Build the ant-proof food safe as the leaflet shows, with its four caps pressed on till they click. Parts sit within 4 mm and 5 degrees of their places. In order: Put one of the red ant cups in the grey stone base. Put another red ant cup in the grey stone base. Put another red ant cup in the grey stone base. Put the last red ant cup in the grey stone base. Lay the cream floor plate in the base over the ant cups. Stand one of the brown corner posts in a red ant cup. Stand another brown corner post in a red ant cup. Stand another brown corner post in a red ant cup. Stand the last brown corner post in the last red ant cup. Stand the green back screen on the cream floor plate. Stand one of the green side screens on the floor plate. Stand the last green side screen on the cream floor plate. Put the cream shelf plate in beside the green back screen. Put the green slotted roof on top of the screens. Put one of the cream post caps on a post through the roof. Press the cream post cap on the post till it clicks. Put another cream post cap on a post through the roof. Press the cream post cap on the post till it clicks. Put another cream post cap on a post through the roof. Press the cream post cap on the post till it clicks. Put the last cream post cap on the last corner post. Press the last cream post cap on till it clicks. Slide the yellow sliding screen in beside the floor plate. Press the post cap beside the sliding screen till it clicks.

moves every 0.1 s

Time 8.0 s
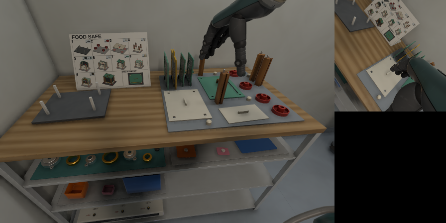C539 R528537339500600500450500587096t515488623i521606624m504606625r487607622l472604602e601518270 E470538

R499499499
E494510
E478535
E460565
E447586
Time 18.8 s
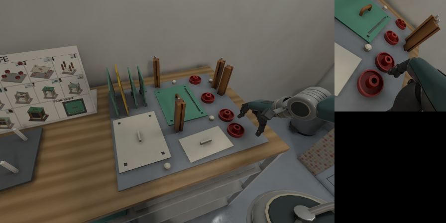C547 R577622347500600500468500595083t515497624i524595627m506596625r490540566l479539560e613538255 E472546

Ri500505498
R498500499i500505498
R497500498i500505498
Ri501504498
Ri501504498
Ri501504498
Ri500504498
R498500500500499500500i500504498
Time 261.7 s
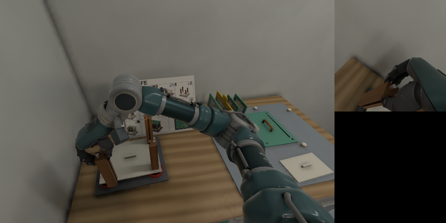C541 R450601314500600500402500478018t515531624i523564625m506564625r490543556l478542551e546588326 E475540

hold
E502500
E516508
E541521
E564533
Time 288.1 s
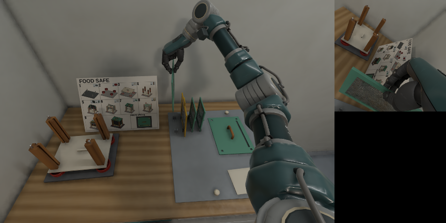C545 R502586394500600500400500506000t514540624i522554625m505554624r490543556l478542550e559569328 E471544

R479497488500514500500m499483490
R478497488500514500500
R477496487500513501500
R478495487500513501500
R478496487501514500500
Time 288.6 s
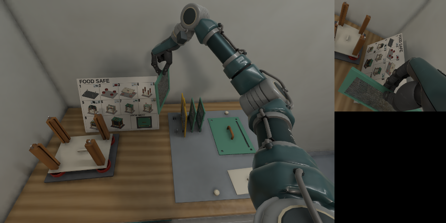C545 R491585389499600500405499530000t515540624i522554625m508554624r490543556l478542550e562572327 E471544

R479497488501514500500
R479498488500513500500
R479498489500513501500
R478498489500513501500
R478498489500514500500
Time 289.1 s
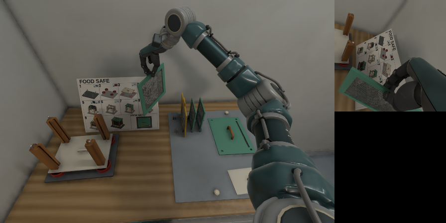C545 R481584384499600500414499552000t515540624i522554625m508554624r490543556l478542550e560573327 E471544

R478497488500514500500
R478498487500513500500
R479498487500513500500
R479498487501513500500e489497504
R480497488501514500500
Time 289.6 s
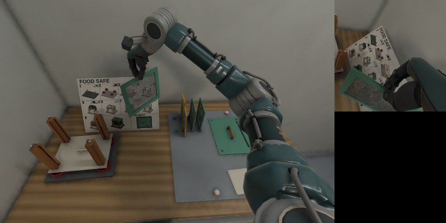C545 R470583379499600501429499571000t515540624i522554625m508554624r490543556l478542550e555572329 E471544

R479497488500514500500
R479497488500513500500
R478497487500513500500
R479497487500513500500
R479497488500514500500
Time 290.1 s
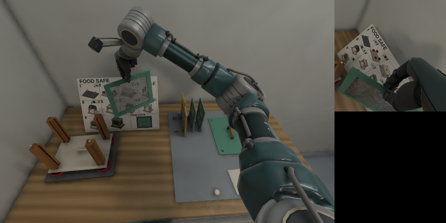C545 R460582373499600501448499585000t515540624i522554625m508554624r490543556l478542550e545571332 E471544

R479498488501514500500
R479499488500513500500
R479498489500513500500
R480497490500512500500
R482498490501511500500
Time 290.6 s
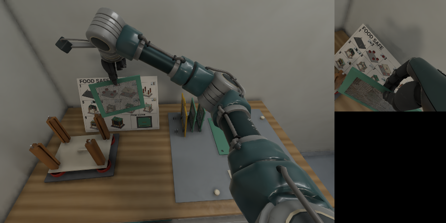C545 R449581369498600501469498595000t515540624i522554625m508554624r490543556l478542550e532569333 E471544

R486499491501509500500
R491499493500506500500
R495499495500503500500m497482489
R497499497500502500500
hold
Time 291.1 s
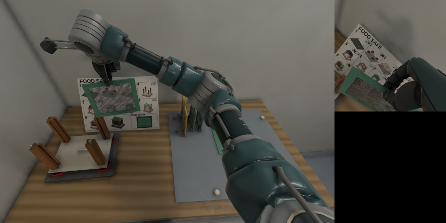C545 R445581366498600502479498598000t515540624i522554625m507554624r490543556l478542550e526569333 E471544

Rt506537478i497480490m499483490
hold
hold
Ri496482491
R500500498
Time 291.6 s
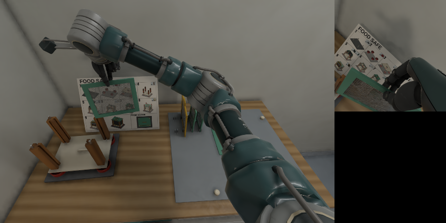C545 R445581366498600502479498598000t515540624i524553625m505554625r490543556l478542550e526569333 E471544

hold
R500500499t505536480i498477489m500483491
Ri499475487m500484491
Rt504535480i498476488
Ri496481491m498481489
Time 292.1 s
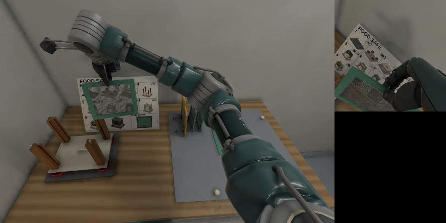C545 R445581367498600502479498598000t515540623i524554625m507555625r490543556l478542550e526569333 E471544

B501503499
Ri496480490m497481488 B504510496
Ri498478489 B508522492
B513534488
R495500497i495482491 B517545484
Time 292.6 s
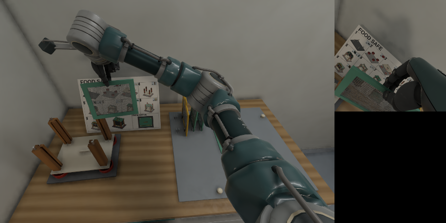C545 R444581366498600502479498598000t515540623i523554625m507554625r490543556l478542550e523569332 E471544

Ri496480490 B520553481
Ri495483492 B522560479
Ri493489495m497479487 B524563477
Ri493487494 B525565476
B525564476
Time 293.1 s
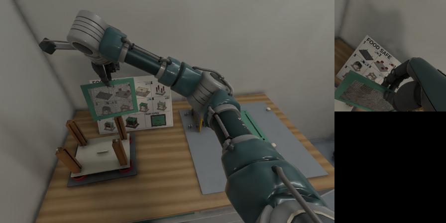C545 R445581367499600502479498598000t514541623i525554625m506555625r490543556l478542550e526569333 E471544

Ri494483492m498480488 B524562477
Rt506535480i496480490 B522557479
Ri498477488 B519550482
Ri500475487m499482489 B515541485
Ri496480491 B512530489
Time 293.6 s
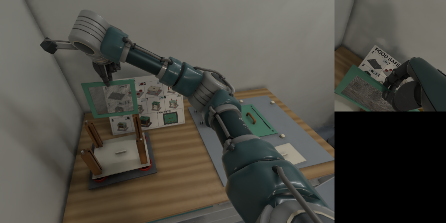C545 R446582367499600502479498598000t516540624i524554625m507554625r490543556l478542550e526569333 E471544

Rt503536479i495483492 B507519493
hold
Rm500483490
Ri493485493
hold
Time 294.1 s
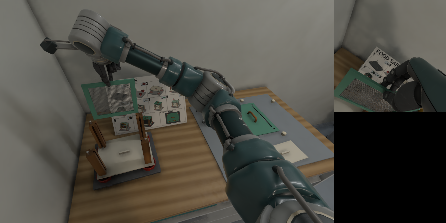C545 R445581367498600502479498598000t515540623i527553625m505555625r490543556l478542550e526569333 E471544

hold
Rt504536480i494483492m500482489
hold
hold
Rt505536480i492485493m500481489
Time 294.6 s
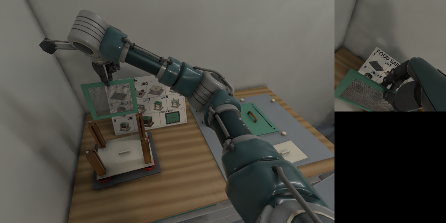C545 R445582367499600502479498598000t515540623i528553625m505555625r490543556l478542550e526569333 E471544

hold
Ri493483492
Ri496478489 E511501
Rt504534481i498475487 E535503
E564505
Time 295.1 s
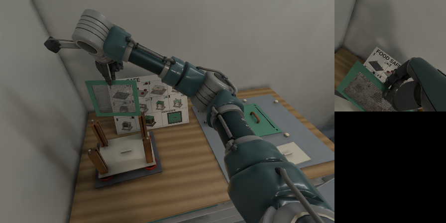C545 R447581367498600502481498598000t517541623i523556626m505553625r490543556l478542550e528569332 E472544

Rt500535480i495479490m500483490 E583506
E579506
E554504
Ri496478489
hold
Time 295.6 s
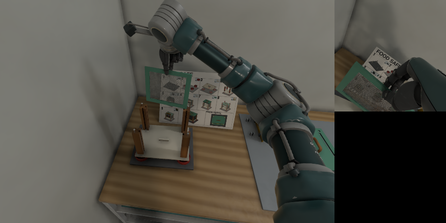C547 R499581376499600502516498599000t517540624i523555626m505553625r490543556l478542550e562568315 E492546

hold
hold
hold
Rt499535480i496478489m500484490
hold
R498500499501499500500
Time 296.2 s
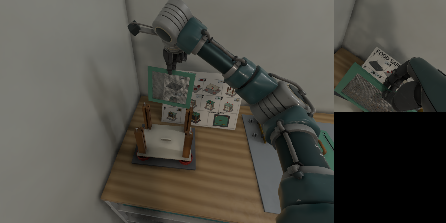C547 R501581376499600502518498598000t517540624i524555626m506554625r490543556l478542550e563568315 E493546

R497501499501498499500i495480490m498482489
R497502499501497499500
R497502499502497499500
R497502499502497500500t499535480i494482491
R497502499502497500500
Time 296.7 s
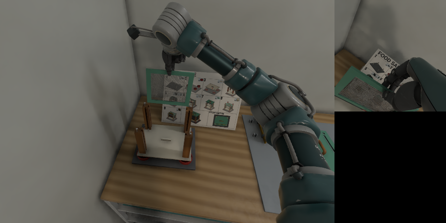C547 R500582376500600504513496599000t516540624i526554625m507554625r490543556l478542550e564569314 E493546

R497502499501497499500
R497502499501497499500t501534481i496479489m498481488
R497502499501497499500
R497502499502498500500
R497502499502498499500t503535481i495484493
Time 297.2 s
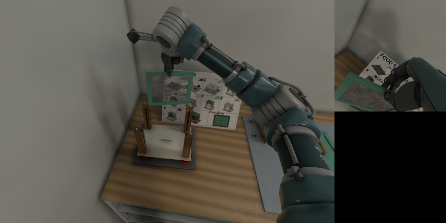C547 R499583377501600507508493599000t512540623i525552624m506555625r490543556l478542550e564570314 E493546

R497502498502497499500i495487494
R497502499501497499500
R497502499501497500500t506535481i494489495m499479487
R497502499501497500500t507535481i495487494
R497502499502497499500
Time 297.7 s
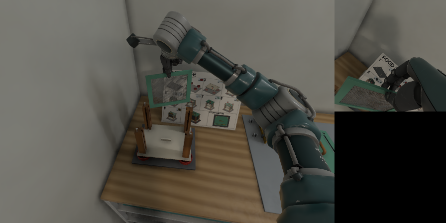C547 R498585377501600509503491600000t511540623i526551625m506556626r490543556l478542550e565571313 E493546

R497501499502497499500
R497501499502497499500
R498502499t508535480i493488494m499478486
R498504499
R498505499t509535480i494487493
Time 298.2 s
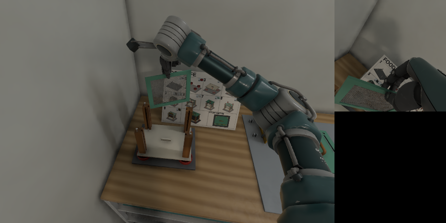C547 R497586378502599512499488599000t511540623i525552625m505556625r490543556l478542550e566572313 E493546

R498505499i495483492m499479487
R499504499
R499503498
R499502498t509535481i496481490m498478486
hold
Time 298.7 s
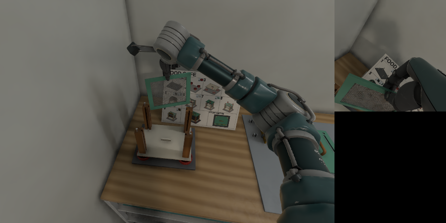C547 R497588378502599512499488599000t512540623i522553625m507555625r490543556l478542550e566574313 E493546

hold
hold
R500496499t509530485i497485492m499482489
R500494498t509525489i498487494m499484491
R500492498t508522491i499488494m499486492
